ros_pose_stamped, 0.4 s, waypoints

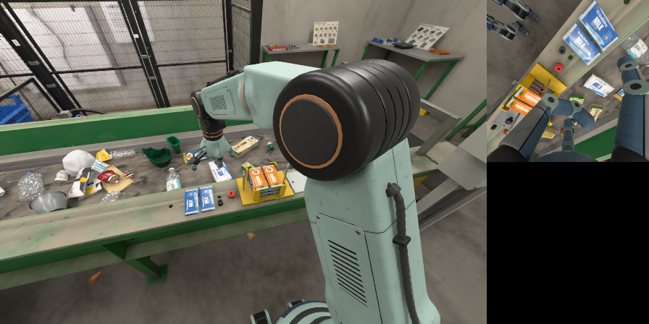R 486 185 173, 0 1 -100, 97 25 0, 117, tips 0 27 98, 75 43 145, -75 44 144. Base. Camera 51 192 639, 69 -16 -71, -22 -97 0
pose: {position: {x: 0.4860, y: 0.1847, z: 0.1732}, orientation: {x: -0.612, y: -0.791, z: -0.002, w: 0.003}}
gripper: {position: 0.1175}
thumb: {thumb_x: 0.0000, thumb_y: 0.0269, thumb_z: 0.0981}
index: {index_x: 0.0753, index_y: 0.0431, index_z: 0.1447}
middle: {middle_x: -0.0747, middle_y: 0.0436, middle_z: 0.1441}
base: {forward: 0.0000, left: 0.0000, turn_left: 0.000}

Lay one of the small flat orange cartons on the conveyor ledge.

pose: {position: {x: 0.4859, y: 0.1384, z: 0.1722}, orientation: {x: -0.825, y: -0.565, z: 0.002, w: 0.004}}
gripper: {position: 0.1167}
thumb: {thumb_x: 0.0000, thumb_y: 0.0259, thumb_z: 0.0971}
index: {index_x: 0.0746, index_y: 0.0434, index_z: 0.1446}
middle: {middle_x: -0.0748, middle_y: 0.0436, middle_z: 0.1441}
base: {forward: -0.0002, left: -0.0001, turn_left: 0.000}
